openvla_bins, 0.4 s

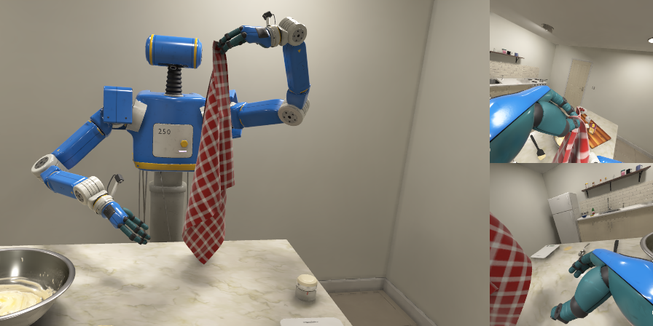R -305 210 1260, 74 57 35, 25 25 -94, 70, tips 15 4 125, 21 89 125, 4 90 125. L -63 -345 1235, -88 38 29, 31 -1 95, 0, tips 17 -47 123, 21 -61 124, 3 -48 126. Base. Camera 672, 8 -97 -23

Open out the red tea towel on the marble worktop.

128 128 128 128 128 128 186 128 128 128 128 128 128 128 128 128 128 124 127 83 149 141 0 128 128 128 128 128 128 128 128 128 128 128 128
